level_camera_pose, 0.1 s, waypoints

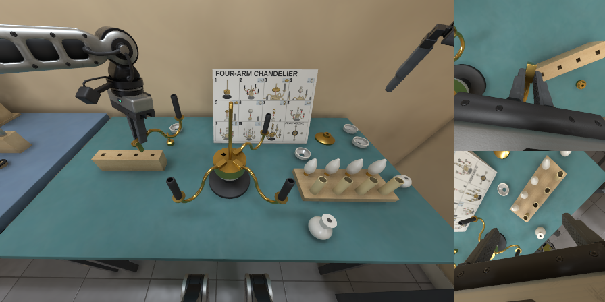R 351 117 244, 8 98 20, 77 7 -64, 110. L -243 277 325, -12 98 -16, -81 0 58, 15. Base. Head 0 46. Camera 474, 0 72 70, 100 0 0
R588529311508598520577507436110 L439569331488598484419500558015 B500500500 E500500

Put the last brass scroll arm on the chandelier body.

R588529311508598520577507437110 L457567334499598479400501508000 E501499
